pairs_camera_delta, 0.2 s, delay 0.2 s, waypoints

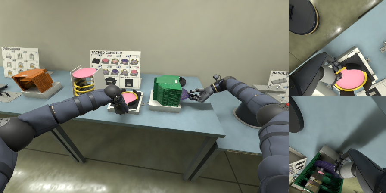R 285 -21 725, -99 -8 10, 0 79 62, 0, tips 15 43 124, 23 54 125, 6 53 124, -10 40 60, -21 40 54. L -137 47 695, 11 -21 97, 4 -98 -21, 8, tips 14 -35 124, 24 -58 126, 6 -59 125, -10 -41 57, -22 -41 53. Base. Head -17 38. Camera 530, 0 -79 -62

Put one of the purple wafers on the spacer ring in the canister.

R: position x=+60 y=+12 z=-16 rotation rx=-0.1 ry=+8.3 rz=+6.4 thumb thumb_x=+2 thumb_y=+15 thumb_z=-7 index index_x=-1 index_y=-7 index_z=-3 middle middle_x=-1 middle_y=-8 middle_z=-4 ring ring_x=+0 ring_y=+1 ring_z=-3 little little_x=+0 little_y=+1 little_z=-2 | L: position x=+0 y=+4 z=-22 rotation rx=+0.4 ry=+0.1 rz=-0.2 grip=-1 thumb thumb_x=+0 thumb_y=+0 thumb_z=+0 index index_x=+0 index_y=-1 index_z=+0 middle middle_x=+0 middle_y=+0 middle_z=+0 ring ring_x=+0 ring_y=+1 ring_z=+6 little little_x=+1 little_y=+2 little_z=+4 | base forward=+0 left=+0 turn_left=+0.0 | head pan=+0.2 tilt=+0.0
